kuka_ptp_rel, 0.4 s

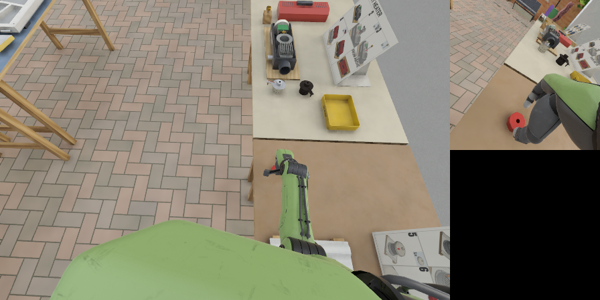R joints 9 -5 62 -35 -8, 511 -100 41, 0 0 -100, 99 12 0, 25, tips 15 19 124, 15 76 125, 6 43 74, -10 40 65. Torso joints 922. Base. Camera 111 17 878, 44 12 -89, 26 -96 0

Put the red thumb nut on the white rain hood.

PTP_REL {A1 0.98, A2 0.28, A3 -3.39, A4 2.41, A5 0.20}
GRIP(29.1)
SET_ring({ring_x 0.0, ring_y 0.0, ring_z -0.9})
